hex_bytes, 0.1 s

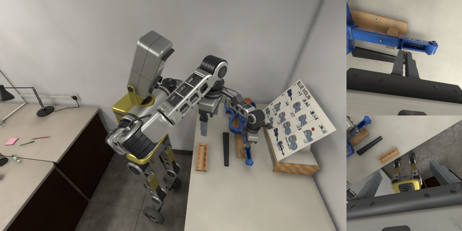R 95 436 449, 0 100 0, -47 0 -88, 110. L 350 792 611, 0 100 0, -19 0 -98, 7. Base. Camera 931, -6 66 75, 100 9 0

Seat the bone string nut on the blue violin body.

8008008008008008000008107E9844800800800FFF800800800
